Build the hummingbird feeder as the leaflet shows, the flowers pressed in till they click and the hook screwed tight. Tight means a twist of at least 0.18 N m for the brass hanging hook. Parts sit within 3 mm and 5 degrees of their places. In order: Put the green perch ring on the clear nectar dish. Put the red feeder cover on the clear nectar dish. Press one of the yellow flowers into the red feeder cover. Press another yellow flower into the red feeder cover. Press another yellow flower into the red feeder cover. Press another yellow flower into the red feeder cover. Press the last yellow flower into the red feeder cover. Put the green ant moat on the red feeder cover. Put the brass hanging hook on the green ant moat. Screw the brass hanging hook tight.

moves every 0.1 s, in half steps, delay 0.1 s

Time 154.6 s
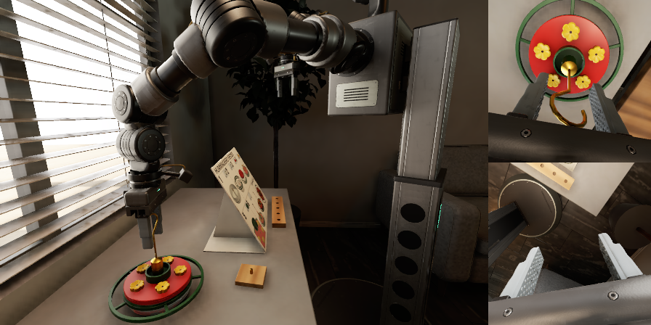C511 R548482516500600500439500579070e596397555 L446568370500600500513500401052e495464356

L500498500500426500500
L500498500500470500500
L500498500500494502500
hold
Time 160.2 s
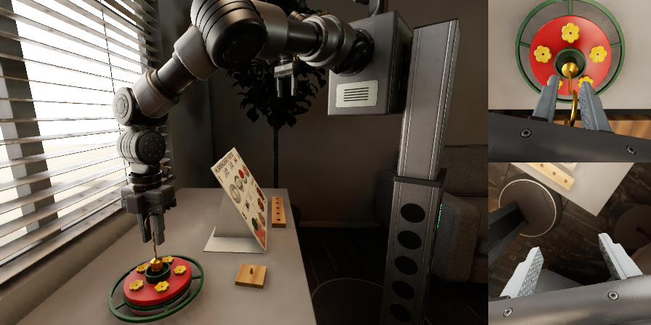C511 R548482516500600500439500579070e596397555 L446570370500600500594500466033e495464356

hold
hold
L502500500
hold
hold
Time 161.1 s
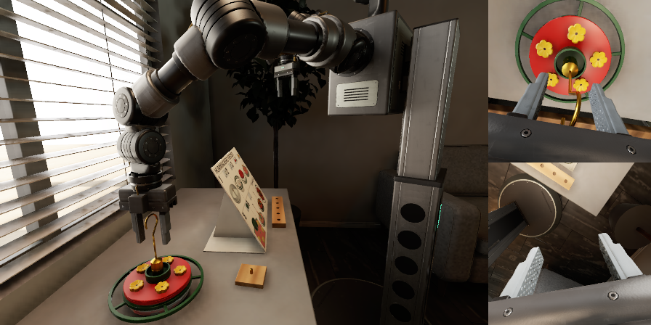C511 R548482516500600500439500579070e596397555 L446569370500600500600500494052e495464356

L500498500500378500500
L500496500500380500500
L500498500500380500500
L500498500500380500500
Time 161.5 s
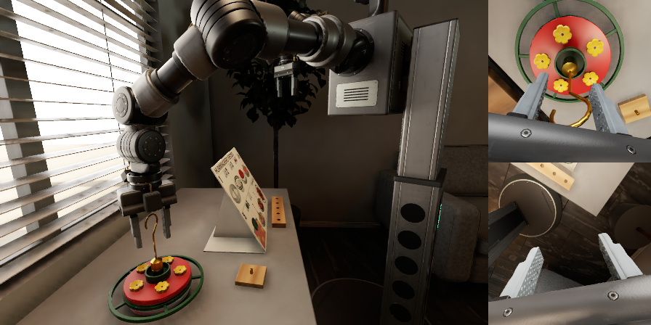C511 R548482516500600500439500579070e596397555 L446569370500600500573500569052e495464356

L500498500500382500500
L500498500500380500500
L502498500500378500500
L502500500500380500500
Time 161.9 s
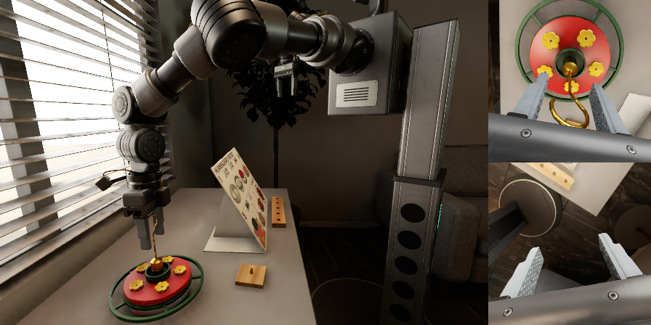C511 R548482516500600500439500579070e596397555 L446569370500600500500500600052e495464356

L500500500500380500500
L500500500500380500500
L500500500500380500500
L502500500500378500500
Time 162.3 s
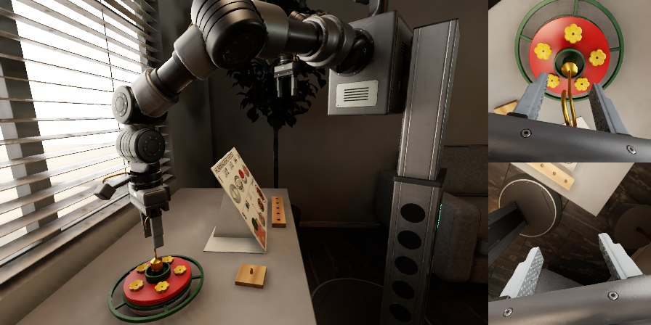C511 R548482516500600500439500579070e596397555 L446569370500600500427500568052e495464356

L500500500500380500500
L500498500500380500500
L502500500500380500500
L502500500500382500500
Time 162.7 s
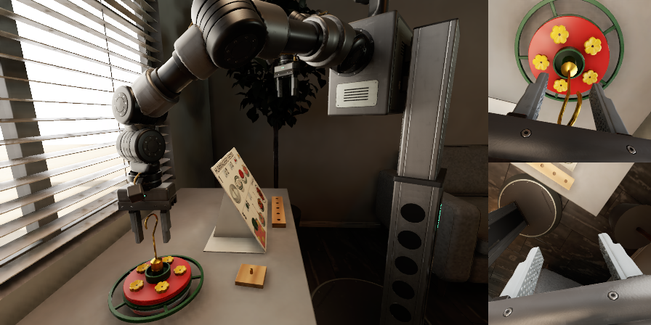C511 R548482516500600500439500579070e596397555 L446569370500600500400500493052e495464356

L502500502500382500500
L500498500500380500500
L500498500500378500500
L500500500500378500500
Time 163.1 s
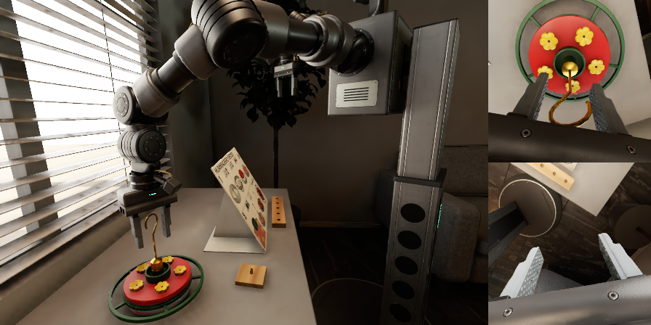C511 R548482516500600500439500579070e596397555 L446569370500600500436500423052e495464356

L500500500500380500500
L500500500500382500500
L500498500502380500500
L502500500502380500500
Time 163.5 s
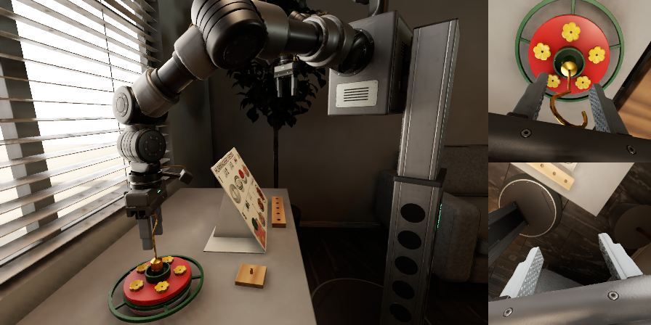C511 R548482516500600500439500579070e596397555 L446569370500600500513500401052e495464356

L502500500500404500500
L502500502500448500500
L500498502500482500500
L500498500
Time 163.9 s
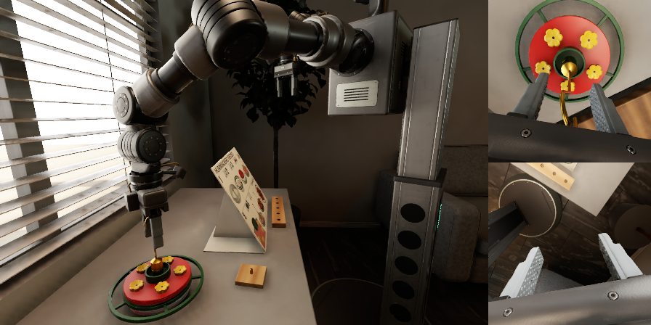C511 R548482516500600500439500579070e596397555 L446569370500600500562500422052e495464356

hold
L500500500500502500460
L500500500500500500460
L500500500500500500460
L500500500500500500462
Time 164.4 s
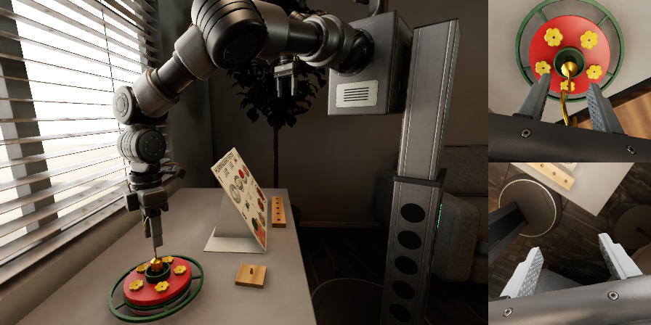C511 R548482516500600500439500579070e596397555 L446569370500600500562500422038e495464356

hold
hold
hold
hold
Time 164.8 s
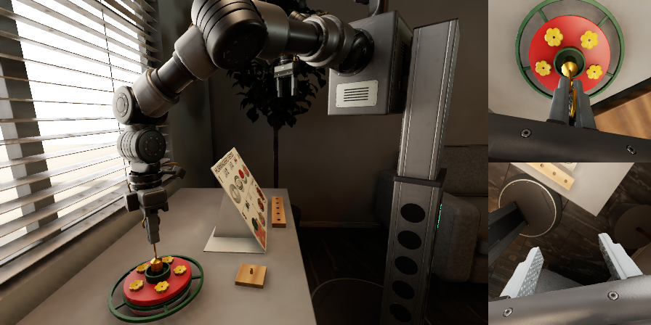C511 R548482516500600500439500579070e596397555 L446569370500600500562500422004e495465356

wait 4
L502500500500508500500
L502500500500546500500
L500500500500588500500
L500502500500612500500
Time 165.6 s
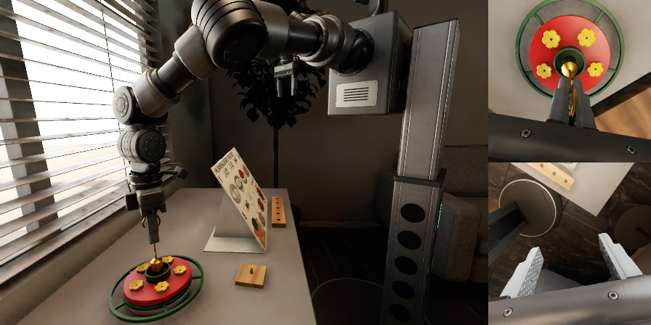C511 R548482516500600500439500579070e596397555 L446569370500600500546500411004e495464356

L500504500500618500500
L500504500500620500500
L502506500500618500500
L502506500500620500500
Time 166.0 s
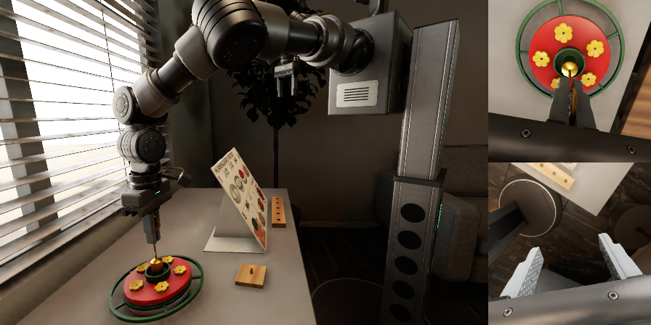C511 R548482516500600500439500579070e596397555 L446569370500600500468500405004e495465356

L502506500500622500500
L500506500500622500500
L500506500500618500500
L500506500500618500500
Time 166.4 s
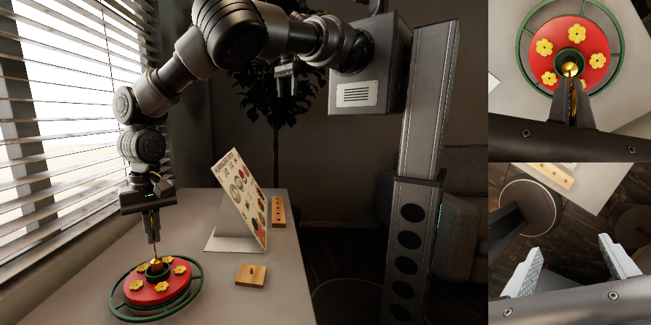C511 R548482516500600500439500579070e596397555 L446569370500600500409500459004e495465356

L502506500500620500500
L500506500500622500500
L500506500500620500500
L502506500500618500500
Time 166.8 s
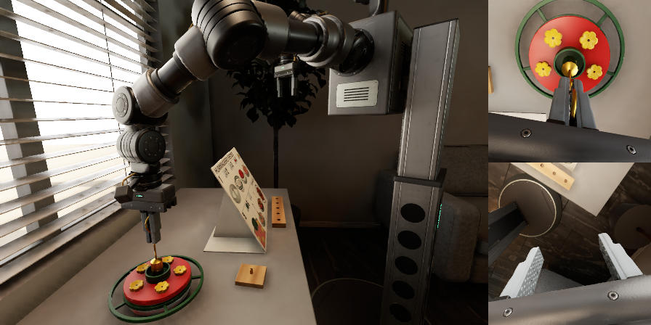C511 R548482516500600500439500579070e596397555 L446569370500600500408500538004e495465356

L502506500500620500500
L500506500500622500500
L500506500500620500500
L500506500500620500500
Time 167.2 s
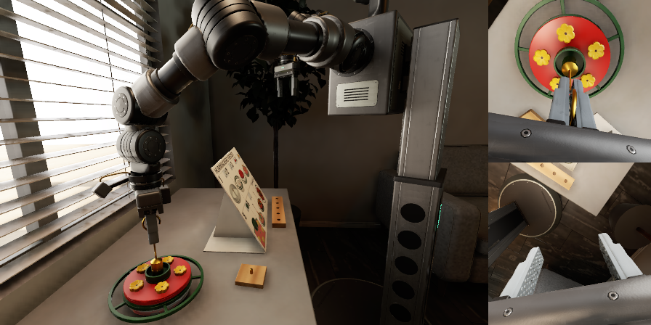C511 R548482516500600500439500579070e596397555 L446569370500600500474500596004e495465356

L500506500500622500500
L500506500500620500500
L500506500500618500500
L500506500500620500500
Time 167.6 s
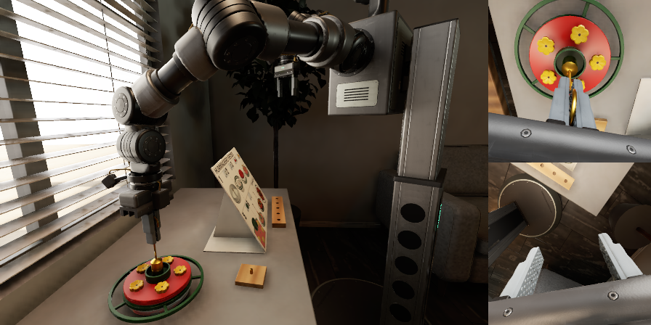C511 R548482516500600500439500579070e596397555 L446569370500600500544500590004e495465356

L500506500500620500500
L500506500500622500500
L500506500500622500500
L500506500500620500500
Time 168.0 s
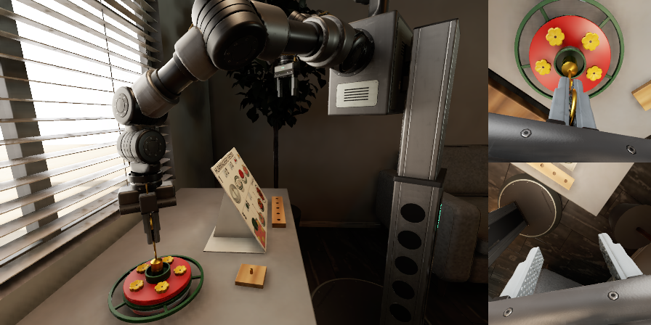C511 R548482516500600500439500579070e596397555 L446569370500600500595500530004e495465356

L500506500500614500500
L500506500500576500500
L500506500500532500500
hold
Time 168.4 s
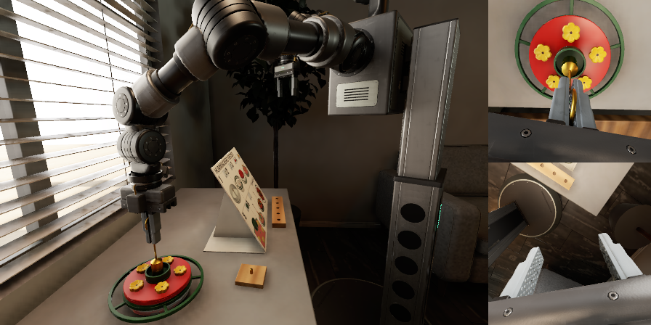C511 R548482516500600500439500579070e596397555 L446569370500600500595500468004e495465356

hold
L500506500500500500540
L500506500500500500540
L500504500500500500540
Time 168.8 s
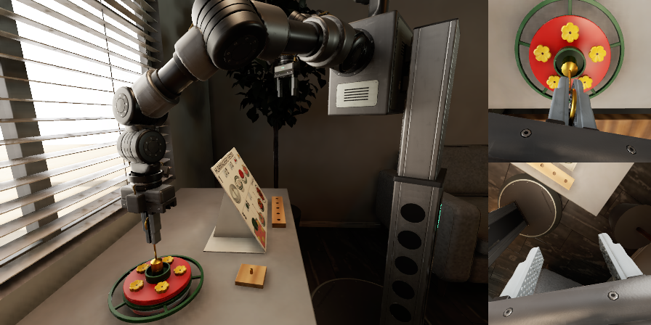C511 R548482516500600500439500579070e596397555 L446570370500600500594500466012e495465356

L500500500500498500533
hold
hold
hold
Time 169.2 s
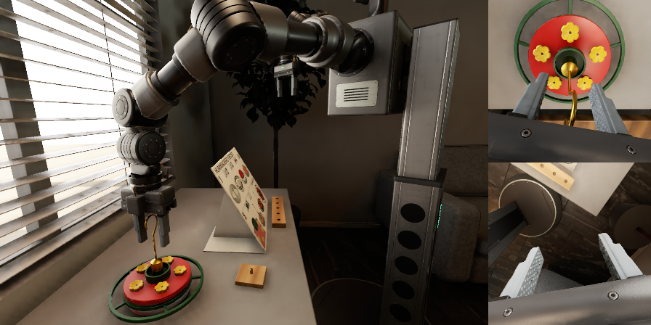C511 R548482516500600500439500579070e596397555 L446570370500600500594500467052e495465356

hold
L500500500500494500500
L500498500500456500500
L500496500500412500500
L500496500500386500500
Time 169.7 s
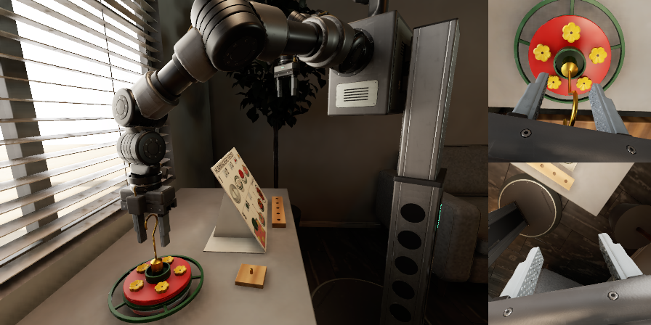C511 R548482516500600500439500579070e596397555 L446570370500600500597500476052e495465356

L500498500500382500500
L500498500500380500500
L500498500500378500500
L502498500500380500500
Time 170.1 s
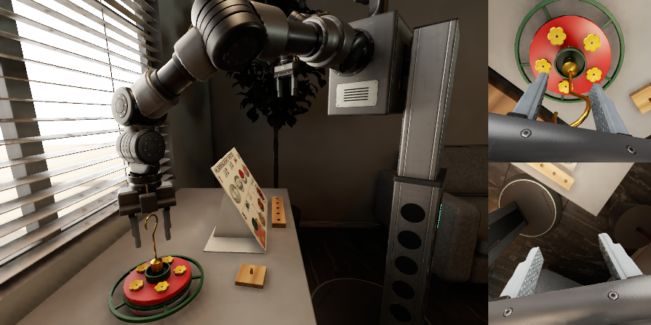C511 R548482516500600500439500579070e596397555 L446569370500600500585500553052e495465356

L502498500500380500500
L502498502500380500500
L500498500500380500500
L500500500500380500500
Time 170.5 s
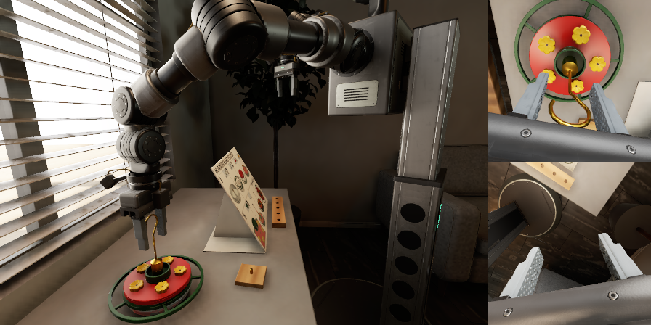C511 R548482516500600500439500579070e596397555 L446569370500600500510500600052e495465356

L500500500500378500500
L500500500500382500500
L500500500500380500500
L500500500500380500500
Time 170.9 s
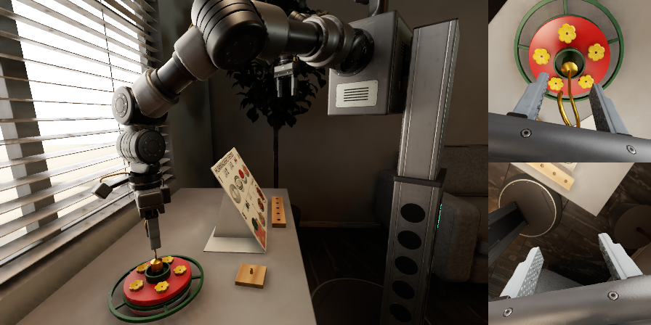C511 R548482516500600500439500579070e596397555 L446569370500600500442500582052e495465356

L502500500500382500500
L502498500500380500500
L502498500500380500500
L500500500500378500500
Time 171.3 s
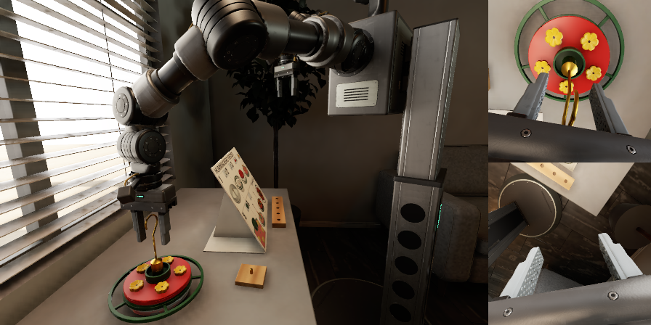C511 R548482516500600500439500579070e596397555 L446569370500600500401500514052e495465356

L500500500500380498500
L500500500500380498500
L500500500500380500500
L502500500500380500500
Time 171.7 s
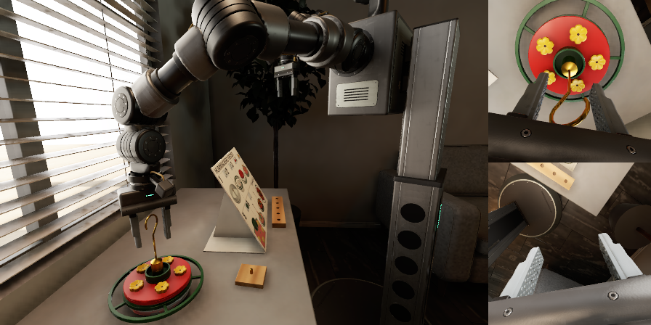C511 R548482516500600500439500579070e596397555 L446569370500600500429500429052e495465356

L502498500500380500500
L500498500500380500500
L500500500500380500500
L500500500500380500500
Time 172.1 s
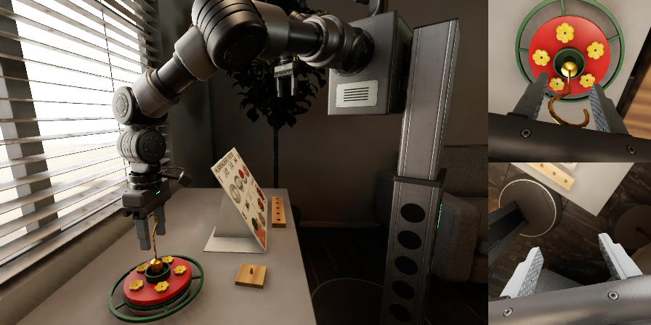C511 R548482516500600500439500579070e596397555 L446569370500600500503500400052e495465356

L502500500500388500500
L502500500500426500500
L502500500500466500500
hold
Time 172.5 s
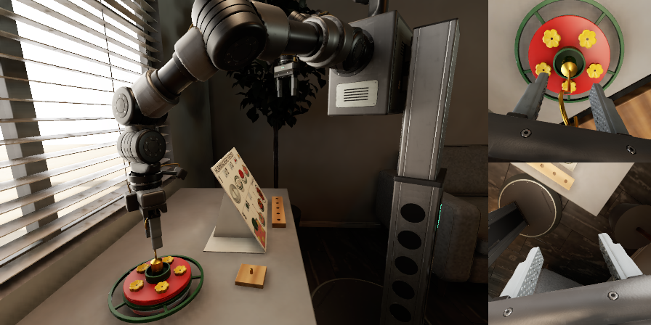C511 R548482516500600500439500579070e596397555 L446569370500600500560500420052e495465356

hold
L500500500500502500460
L500498500500500500460
L500498502500500500460
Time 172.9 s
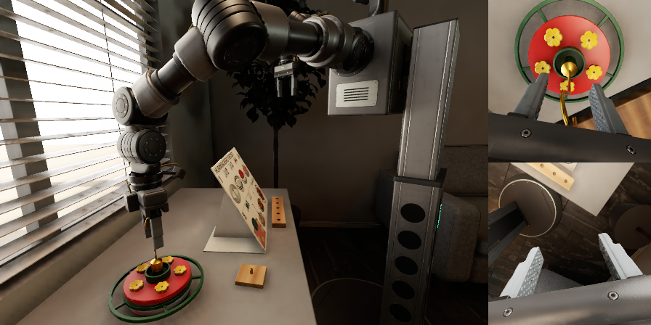C511 R548482516500600500439500579070e596397555 L446569370500600500562500422044e495465356

L500498502500500500463
hold
L500500500
hold
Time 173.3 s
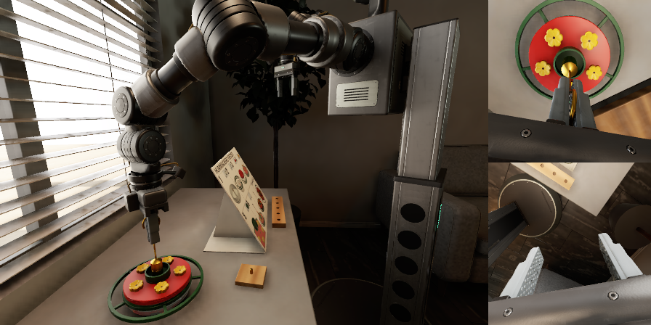C511 R548482516500600500439500579070e596397555 L446569370500600500562500422004e495465356

hold
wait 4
L500500500500508500500
L500502500500546500500
L500502500500588500500
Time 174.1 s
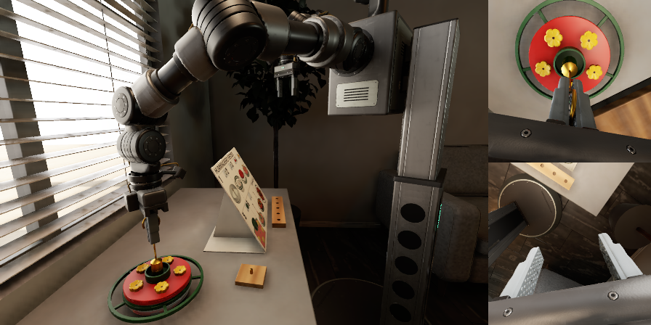C511 R548482516500600500439500579070e596397555 L446569370500600500559500419004e495465356

L500504500500612500500
L500506500500618500500
L500506500500620500500
L500508500500620500500
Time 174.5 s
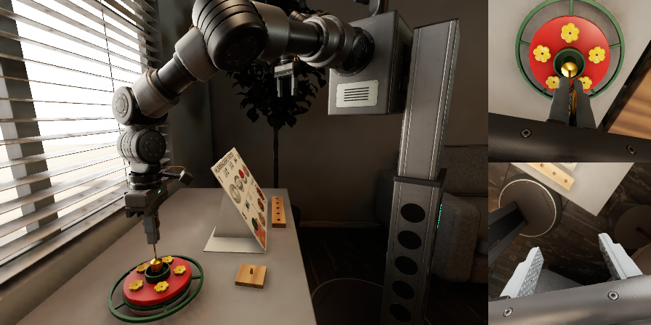C511 R548482516500600500439500579070e596397555 L446569370500600500488500401004e495465356

L500508500500620500500
L500508500500620500500
L500508502500620500500
L500508502500620500500
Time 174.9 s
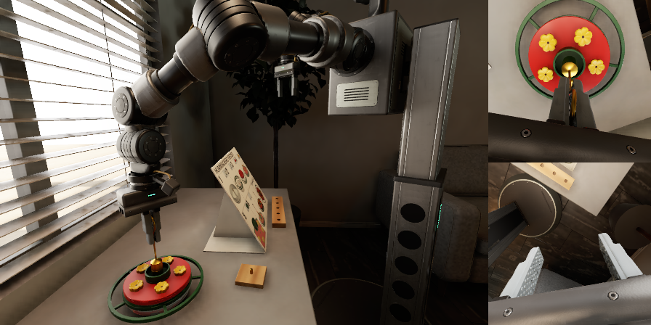C511 R548482516500600500439500579070e596397555 L446569370500600500414500449004e495466356

L502508500500620500500
L502508500500620500500
L502508502500620500500
L502508502500618500500
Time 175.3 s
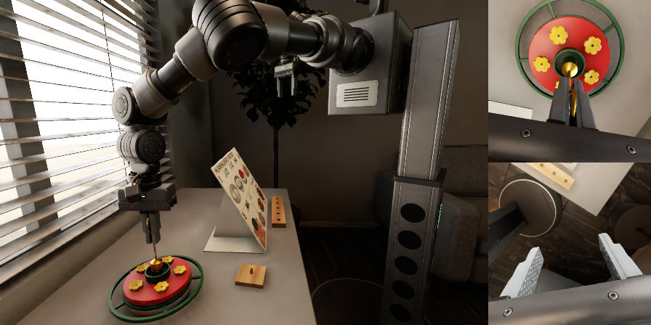C511 R548482516500600500439500579070e596397555 L446569370500600500404500527004e495465356

L502508502500620500500
L502508500500620500500
L502508500500620500500
L502508500500622500500
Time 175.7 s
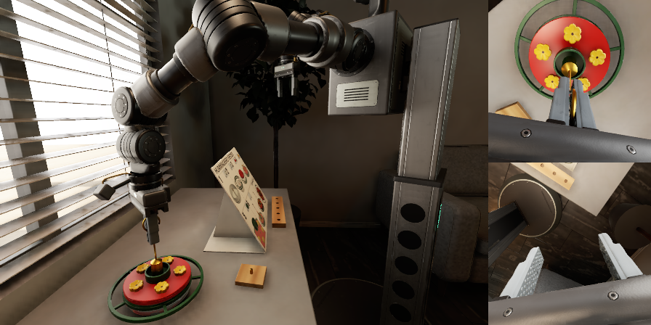C511 R548482516500600500439500579070e596397555 L446569370500600500445500584004e495466356

L502508500500620500500
L502508500500620500500
L502508500500620500500
L502508500500620500500
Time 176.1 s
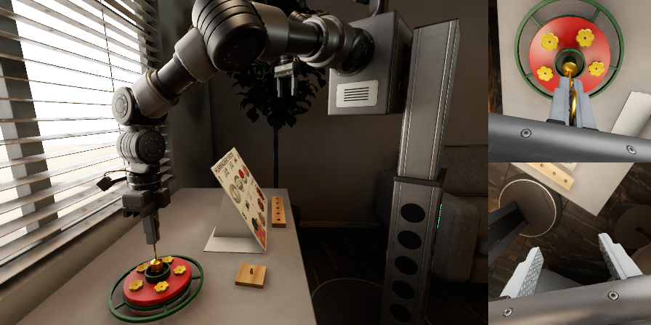C511 R548482516500600500439500579070e596397555 L446569370500600500524500597004e495466356

L502508500500620500500
L500506500500620500500
L500506500500618500500
L500506500500620500500
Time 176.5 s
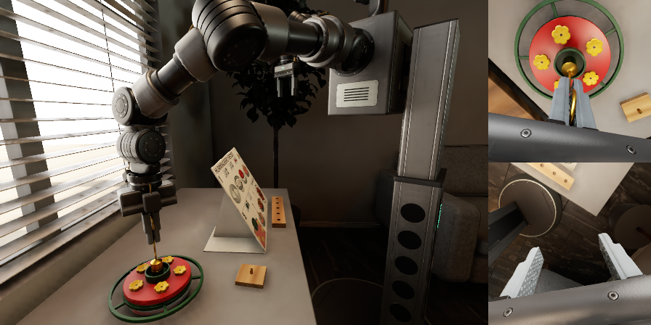C511 R548482516500600500439500579070e596397555 L446569370500600500592500540004e495466356

L500506498500620500500
L500508498500612500500
L500508498500576500500
hold
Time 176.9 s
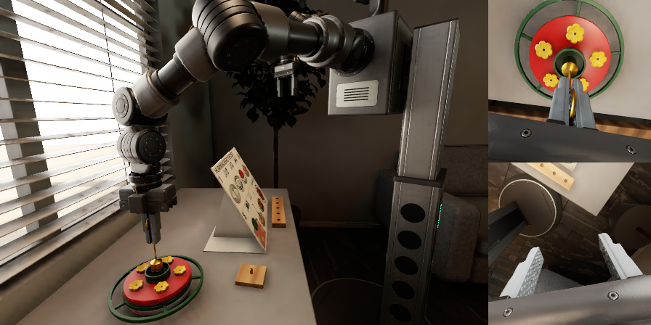C511 R548482516500600500439500579070e596397555 L446569370500600500597500475004e495466356

L500506498500508500500
hold
hold
L500506498500498500500
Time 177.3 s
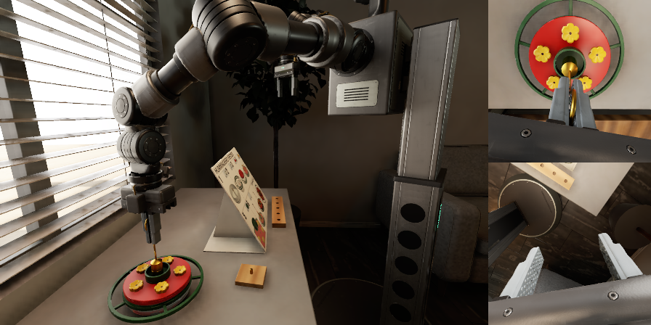C511 R548482516500600500439500579070e596397555 L446569370500600500594500467004e495465356

L500506498500498500540
L500506498500498500540
L500506498500498500540
L500506500500498500540
L500500500500500500527
